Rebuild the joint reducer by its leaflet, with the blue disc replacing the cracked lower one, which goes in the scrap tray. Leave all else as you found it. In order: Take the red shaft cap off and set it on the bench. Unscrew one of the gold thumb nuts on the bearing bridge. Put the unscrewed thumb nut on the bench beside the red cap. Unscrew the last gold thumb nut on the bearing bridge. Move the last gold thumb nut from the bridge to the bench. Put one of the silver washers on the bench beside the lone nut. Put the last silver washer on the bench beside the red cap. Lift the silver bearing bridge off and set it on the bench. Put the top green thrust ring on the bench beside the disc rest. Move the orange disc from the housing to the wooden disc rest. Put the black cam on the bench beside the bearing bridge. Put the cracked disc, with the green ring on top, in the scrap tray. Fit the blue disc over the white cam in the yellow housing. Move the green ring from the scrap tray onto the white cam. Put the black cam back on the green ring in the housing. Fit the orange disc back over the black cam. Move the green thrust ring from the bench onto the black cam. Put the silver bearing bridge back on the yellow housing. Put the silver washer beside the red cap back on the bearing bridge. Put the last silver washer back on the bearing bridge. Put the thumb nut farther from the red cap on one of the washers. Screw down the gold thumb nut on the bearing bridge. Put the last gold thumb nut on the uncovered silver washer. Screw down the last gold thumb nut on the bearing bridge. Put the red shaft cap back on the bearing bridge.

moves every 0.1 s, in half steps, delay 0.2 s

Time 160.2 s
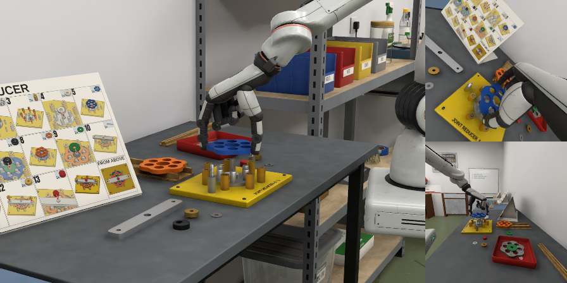C514 R510601646500600502406500533068t522507677i522629678m509564589r485561579l469559572e635493657

R498530504
R500530502
R500526502
R500522502
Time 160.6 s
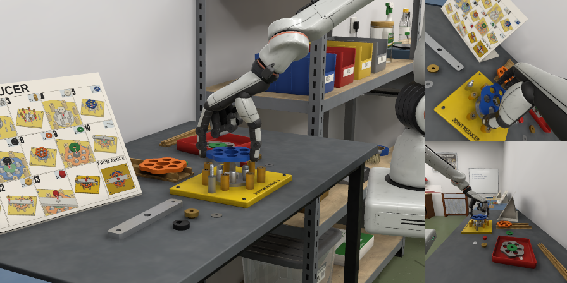C514 R509606647502600501406501533068t522507677i522629678m509564589r485561579l469559572e632493657

R500512502
hold
hold
hold
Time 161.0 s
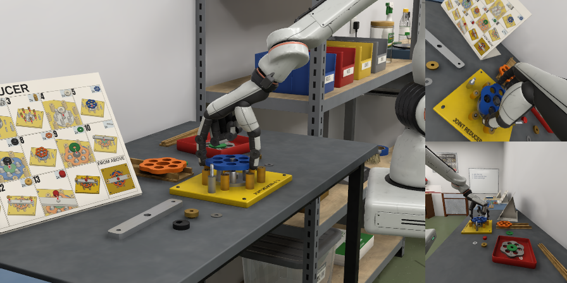C514 R509610647501600501406501533068t522507677i522629678m509564589r485561579l469559572e629493656

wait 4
R502500500
R502502500502500502500
R502506502
R502508502
R502508502
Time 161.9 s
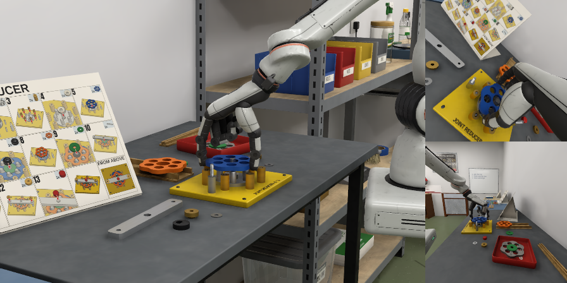C514 R509611647500600502406500533068t522507677i522629678m509564589r485561579l469559572e629493656

R502508500
R500508500
R500508502
R500508502
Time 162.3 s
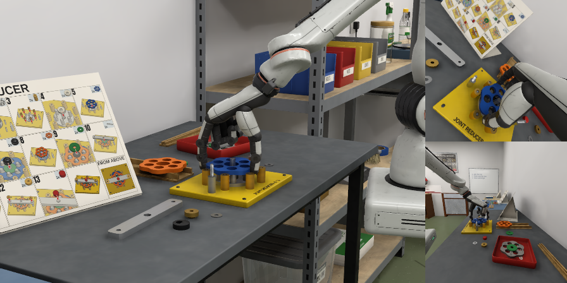C514 R509613647501600502406500533068t522507677i522629678m509564589r485561579l469559572e628493656

R500508502
R500508502
R502510502
R502510502
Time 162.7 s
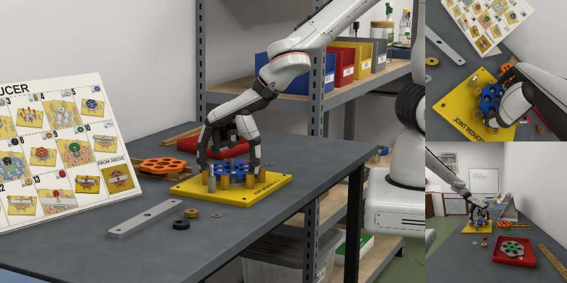C514 R509615647501600502406500533068t522506677i522628678m509564589r485561579l469559572e626493656

R502510502
R502498502t503539497i502461497
hold
hold
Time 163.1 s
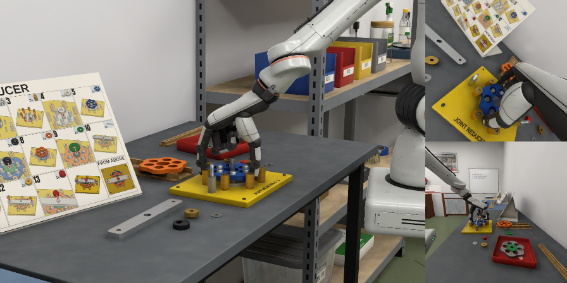C514 R509616647500600502406500533068t522506677i521628678m509564589r485561579l469559572e625492655

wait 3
R504500500
R506502500
R506502502
R504502506
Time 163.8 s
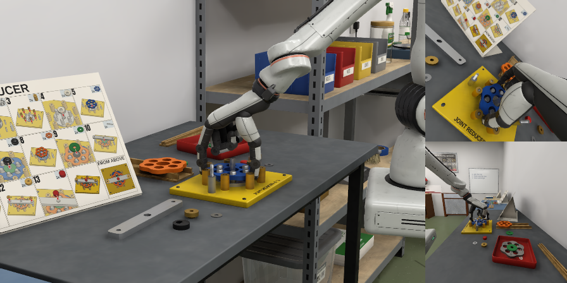C514 R509616647500600502406500533068t523506677i521628678m509564589r485561579l469559572e625493656

R503502508t501539496
R501502508
R498502506
R496502504
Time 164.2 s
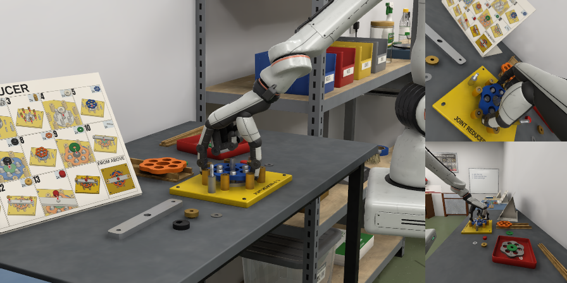C514 R510616647500600502405500532068t524506677i521628678m509564589r485561579l469559572e626493656

R496502502t499540496i503462497
R496502500
R496498498
R498498496
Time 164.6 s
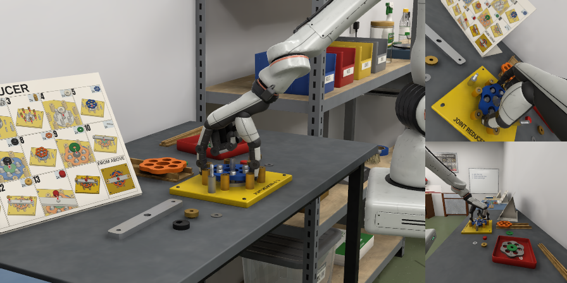C514 R509616647501600502406500533069t524506677i521628678m509564589r485561579l469559572e625493655

R500496496
R502496498
R504498500
R506498500
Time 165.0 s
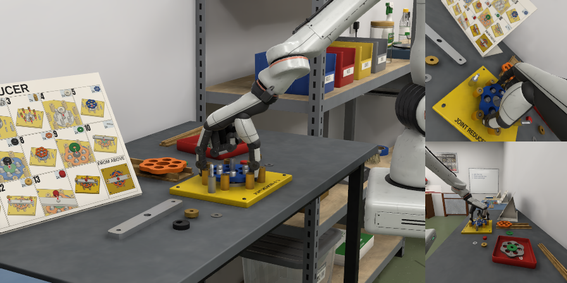C514 R509617646501600502406500533069t521506677i522628678m509564589r485561579l469559572e624493655

R508498501
R506500504
R504500504
hold
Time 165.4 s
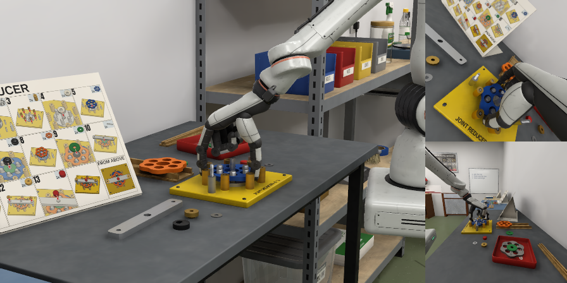C514 R510616646500600502406500533068t521507677i522629678m509564589r485561579l469559572e625493656

hold
hold
R500500504t503538497
R498502504
R498506504
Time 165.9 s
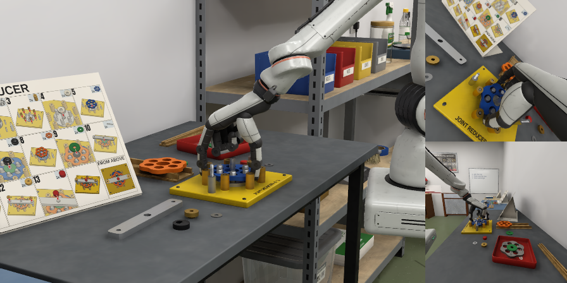C514 R510616646500600502405500533068t521507677i522629678m509564589r485561579l469559572e625493656

R500506502
R500506502
R500506502
R502504502
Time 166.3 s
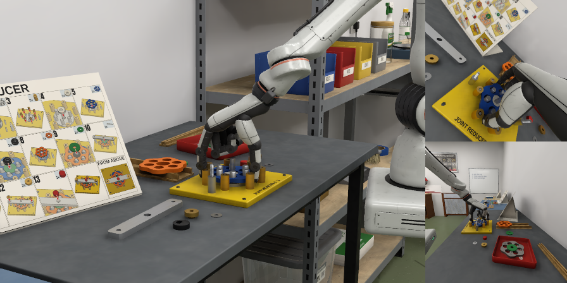C514 R509618647501600502406500533068t522506677i522628678m509564589r485561579l469559572e624493655

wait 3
Rt501520500i501480500l500501500
Rt500501500i500499500l500500501
Rt500499500i500501500l500499500
Rt500499500i500501500l501499500
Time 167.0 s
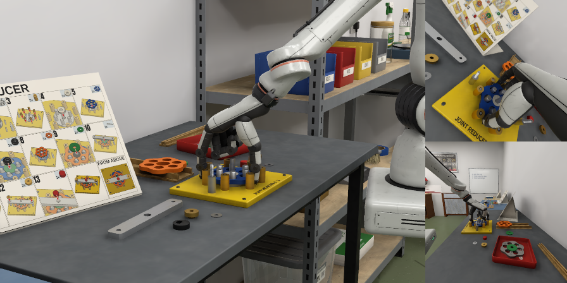C514 R509619647501600502406500533069t522506677i522629678m509564589r485561579l469560572e623493655

R500500502t500499500i500501500l501500500
Rt500498500i500502500
Rt500490500i500509500m500499506r500497504l500499502
Rt499488500i499511500m500499508r501496505l501497508
Rt499493500i499505500m500500508r500498508l501499506
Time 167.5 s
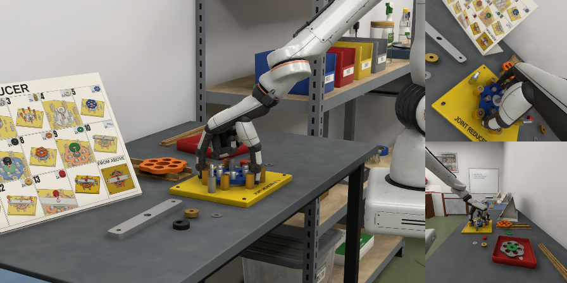C514 R509619647501600502406500533075t522502677i522633678m509564589r485561580l469559573e623493655

Rt499500500i500498500m500500508r500499506l501500503
Rt500502500m500499507l501500502
Rm500500503r500500503l500500502
R502496500m500500504r500500503l500500502
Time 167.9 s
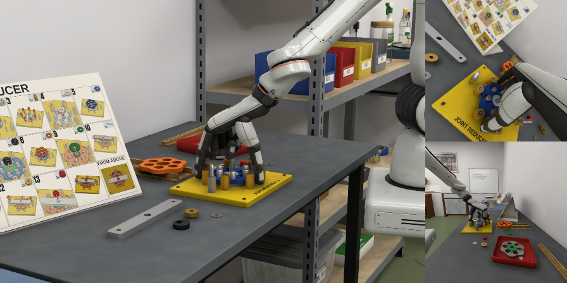C514 R509619647500600502406500533086t521493677i521639678m509563600r486557588l469557579e623493655

R502492500m500500504r500500503l500500502
R500484500m499500505r500500503l501500502
R500474500m500500502
R502470502m500500499l501499501
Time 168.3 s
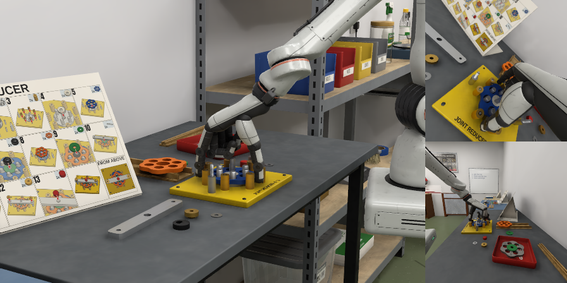C514 R509617647501600502406500533085t521494677i522639678m509562606r486557592l469557582e624493655

R502470502l500499501
R500478500l500499501
R500490500
hold
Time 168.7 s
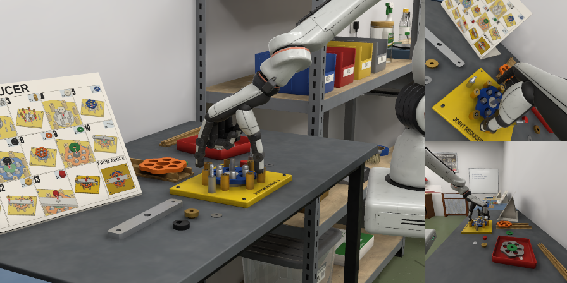C514 R509611647500600502406499533085t521494677i522639678m509562606r486557594l469556584e628493656

hold
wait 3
R502476502t500506500i500494500
R500454504t500511500i500489500
R501446512t500512500i500488500
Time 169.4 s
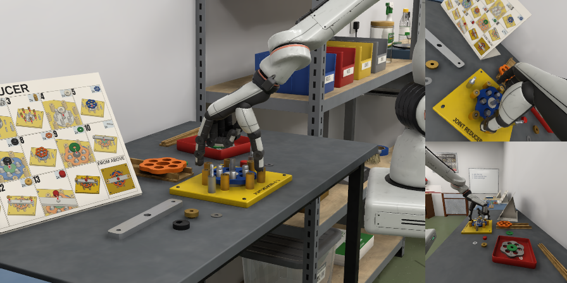C514 R509611647500600502406500533085t521494677i522639678m509562605r486557594l469556584e629493656

R500454526t500511500i500488500
R496470554t500511500i500488500
R496490579498498500500t500511500i500488498
R495496597498498500500t500509499i500488490
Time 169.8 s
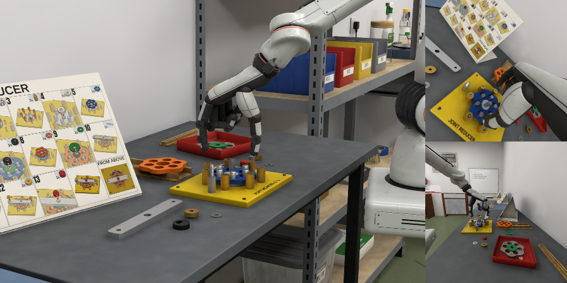C514 R509601650500600502406499533064t522508677i522624678m509562605r486557594l469556584e635493657

R494496605t500509494i500491488
R494498609t500510486i500496491
R494500611500500500500t501508484i501497491
R496506609t501507499i500494499m500500499r500500499l501500499
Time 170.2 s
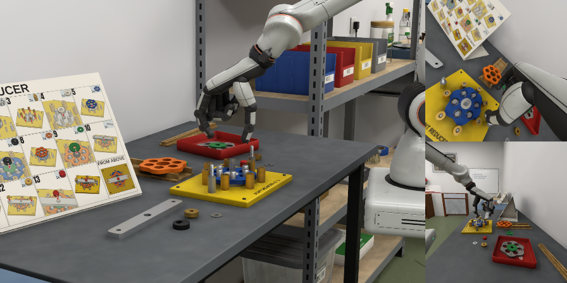C514 R508599669500600500405500532042t522521675i522606668m509562605r486557594l469556584e635493655

R494512609502498502500t502511493i502489493m500499500r500500501l501500500
R496518609t501505492i501496494m500500501r500500501
R496520607t499495496i500505498m500500501l500500501
R496520607502500500500t498492500
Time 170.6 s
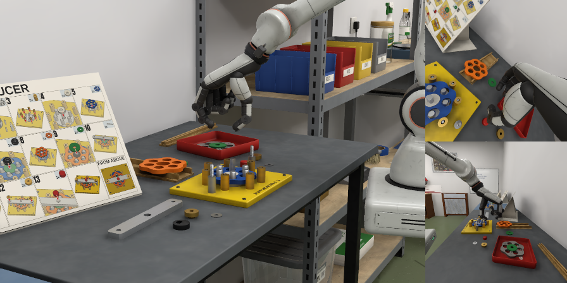C514 R507601693500600499405501531025t524534664i523598662m509562605r486557593l470556584e627493655

R494520607
R494520605502498502500
R495520601
R496518587
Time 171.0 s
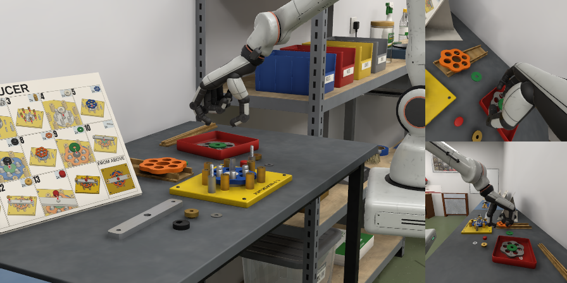C514 R505605716501600499405501530031t522530658i523603660m509562606r486557594l470556585e615493662

R497518564
R499526536
R501532514r500500499
R502524500
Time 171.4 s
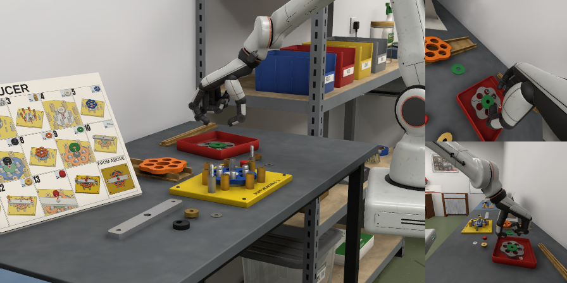C514 R504609735500600499404500529032t522529658i523603660m509562606r486557594l470556585e606496672

hold
R502498498500500500500
hold
hold
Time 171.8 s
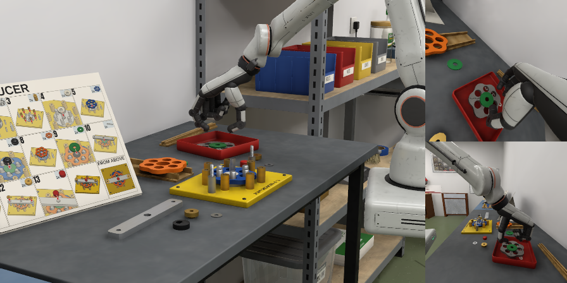C514 R504614737500600500404500529032t523530658i523603660m509562606r486557594l470556585e604497674

hold
hold
R500498496
hold
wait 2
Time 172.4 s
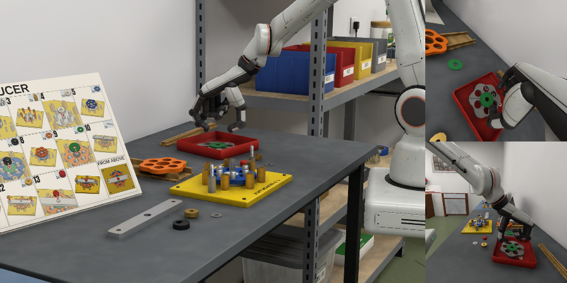C514 R504614737500600499404500529032t522530658i523603660m509562606r486557594l470556585e604497674

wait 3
R502512494500502500500
R501526490500504500500
R501534490
R502532494502502502500
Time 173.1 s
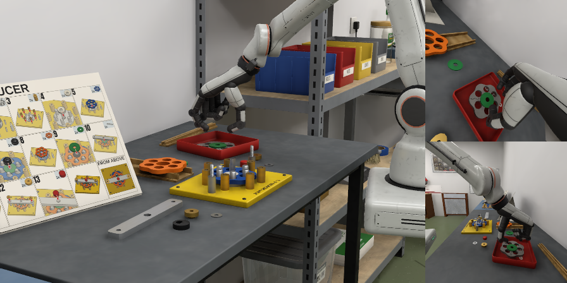C514 R504615736500600499405500530032t522530658i523603660m509562606r486557594l470556585e604497674

R502528496
R502518498
R502508500
hold
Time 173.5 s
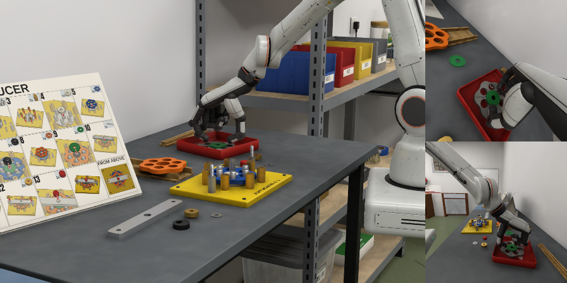C514 R504622735500600500405500532032t522530658i523603660m509562606r486557594l470556585e602498675

hold
R502500498
R502502498
hold
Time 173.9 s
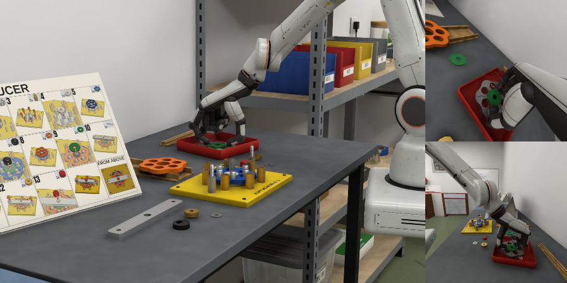C514 R504623735500600500405500532032t522530658i523603660m509562606r486557594l470556585e601498676

hold
R502504500t501506497i501495497
R502508500
Ri501496498
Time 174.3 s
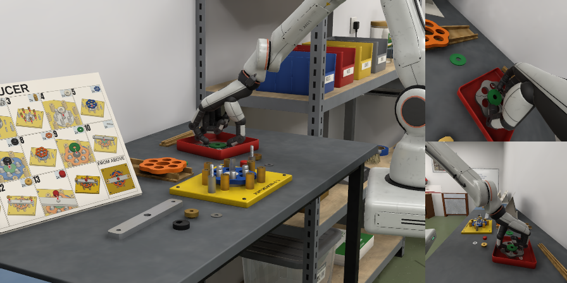C514 R504624735499600500405499532031t523530658i523603659m509562606r486557594l470556585e601498676

Ri500495500
Rt500498502i500498500m500500499
Rt499500501i500497499m500500496r500501497l501500497
Rt500501501m500499495r500500496l501500496
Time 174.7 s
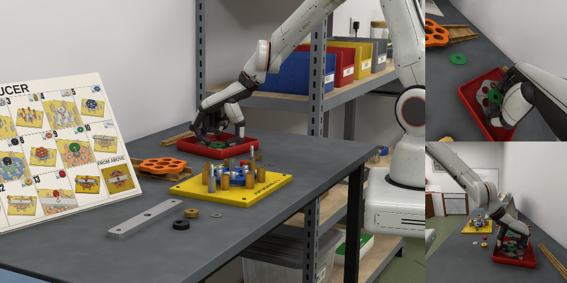C514 R504624735499600500405499532024t523534655i524598657m509562606r486557594l470556585e601498676

Rt501505497i501495499m500500495r500500496
Rm500500496r500501496l500501497
Rm500501497
Rr500501497l500501498
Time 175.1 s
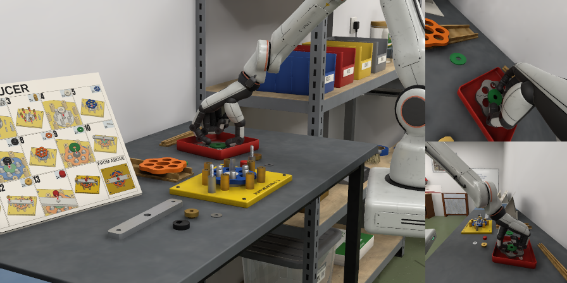C514 R504624735500600500405500532024t523534655i524597656m509562600r486557589l470556581e601498676

Rt500506499i500495499m500500498r500501497l500501498
R502498500i500494499m500500497l500501497
R502496500t501507498m500501496r499501497
R500492498i501493498m500501496r499501497l501501498
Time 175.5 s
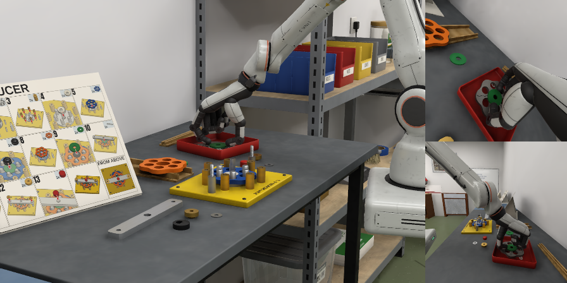C514 R504624735499600500405499532024t523534655i524597656m509562597r486559585l469557578e601498676

R502474494
R503456488500502500500t500508498i501492497m500500497r500501497l500501498
R505454466500508498500t500507498i501493498m500501497r500501497l500501498
R506462443498514498500r500501497l500500498
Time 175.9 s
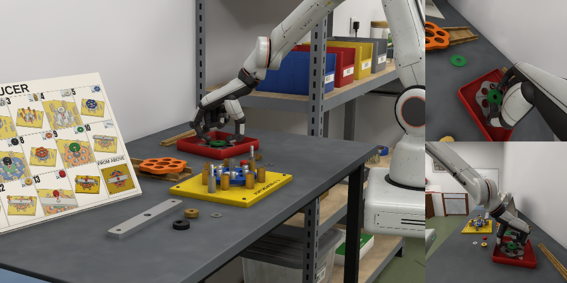C514 R504621734499600500405499532025t524534655i524597657m509563592r486560582l469559575e602498675

R507470431500518498500
R507478431500516496500t501508498i502492497r500501499
R507480431498516496500t501509498i502491497
R507480429498516496500
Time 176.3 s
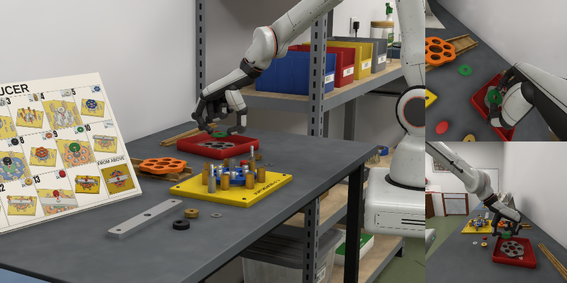C514 R505613722500600500409500542025t523534655i524596657m509564589r486560579l469559573e610494666

R507480429500516498500
R507478427500516498500i501491496
R510478419498518496500
R509478407498522496500
